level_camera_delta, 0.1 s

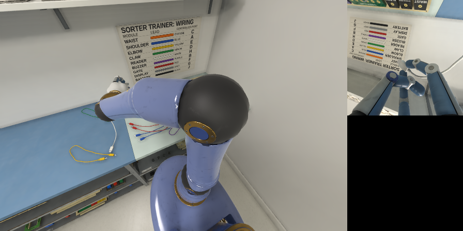R -248 346 484, -17 30 94, -96 -29 -8, 22, tips 0 28 101, 13 2 144, -14 3 145. Base. Camera 654, 0 77 64, 100 0 0

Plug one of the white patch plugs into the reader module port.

R517515524489505515485t500500500i487499494m514499494
